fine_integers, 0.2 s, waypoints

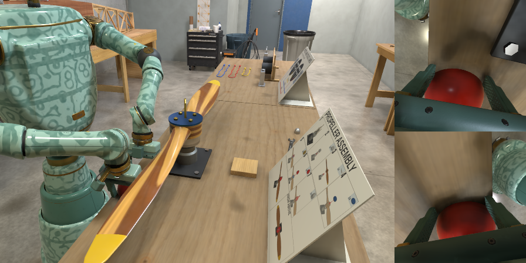R 489 -171 875, -4 20 -98, -98 -18 0, 85. L 470 -67 876, 4 -21 -98, 98 18 0, 85. Base. Camera 967 -705 1433, -37 82 -44, 91 42 0
48859,-17147,87467,-23079,19180,2390,8513,46998,-6679,87580,19001,22842,-1990,8471,0,0,0

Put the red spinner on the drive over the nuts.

48855,-16878,87415,-23070,19182,2368,8513,47087,-6968,87529,18987,22838,-1976,8471,1,2,0
